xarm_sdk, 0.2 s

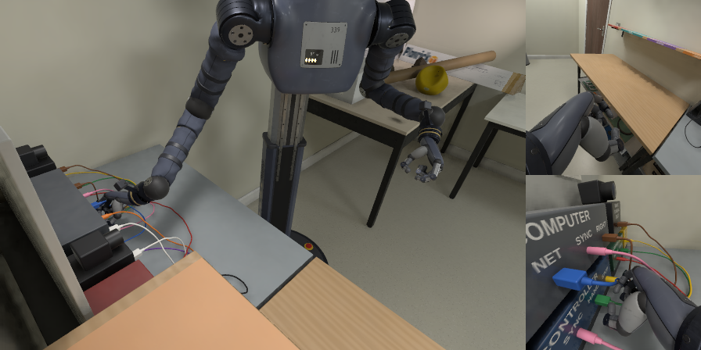R 163 -660 62, 32 -59 -74, -83 -55 8, 10, tips 18 29 107, 18 65 108, 7 43 74, -10 40 66, -21 39 60. L 336 240 268, 19 -74 -64, -97 -25 0, 11, tips 18 -29 107, 17 -65 108, 6 -43 74, -10 -40 66, -21 -39 59. Base. Camera 952 -365 786, -78 21 -59, 22 97 6
right.set_servo_cartesian([163.0, -660.5, 62.2, 173.8, -42.1, -52.1])
right.set_gripper_position(86)
right.move_thumb(17.7, 29.1, 106.6)
right.move_index(17.6, 64.7, 108.2)
right.move_middle(6.6, 43.1, 73.9)
right.move_ring(-9.9, 40.3, 66.0)
right.move_little(-21.4, 39.0, 59.6)
left.set_servo_cartesian([336.1, 240.5, 268.5, -179.7, -49.9, -76.0])
left.set_gripper_position(95)
left.move_thumb(17.8, -28.7, 106.5)
left.move_index(17.4, -65.5, 108.0)
left.move_middle(6.0, -43.5, 74.2)
left.move_ring(-9.7, -40.4, 66.0)
left.move_little(-21.1, -39.0, 59.5)
base.move(0.0, 0.0, 0.0)

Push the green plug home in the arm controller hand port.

right.set_servo_cartesian([163.5, -660.5, 59.1, 173.9, -42.1, -52.2])
right.set_gripper_position(89)
right.move_thumb(17.9, 29.3, 106.2)
right.move_index(17.5, 65.0, 108.4)
right.move_middle(6.6, 43.1, 74.0)
right.move_ring(-10.0, 40.4, 65.4)
right.move_little(-20.8, 39.1, 59.2)
left.set_servo_cartesian([336.1, 240.4, 268.5, -179.7, -49.9, -76.0])
left.set_gripper_position(96)
left.move_thumb(17.8, -28.8, 106.5)
left.move_index(17.5, -65.8, 107.7)
left.move_middle(5.7, -44.0, 73.7)
left.move_ring(-9.7, -40.5, 65.9)
left.move_little(-20.6, -39.0, 58.8)
base.move(0.1, 0.0, 0.0)
